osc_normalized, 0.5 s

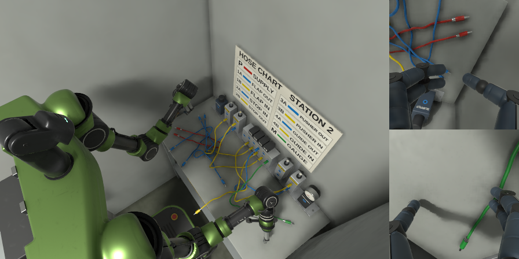R 497 -302 23, 0 0 -100, 50 86 0, 114, tips 0 -66 145, 12 65 146, -12 65 147. L 515 400 168, 0 0 -100, -26 97 0, 24, tips 0 21 130, 12 -20 131, -12 -20 131. Base. Camera 212 -380 1277, 22 48 -85, 83 -54 -10

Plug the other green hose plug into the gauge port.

[0.196, -0.021, 0.123, 0.006, -0.077, -0.075, -0.22, 0.000, 0.117, -0.002, 0.000, -0.115, 0.000, 0.000, -0.108, 0.000, 0.000, 0.000, 0.000, 0.000, 0.000, 0.000, 0.62, 0.000, 0.000, 0.000, 0.000, 0.000, 0.000, 0.000, 0.000, 0.000, 0.000, 0.000, 0.000]
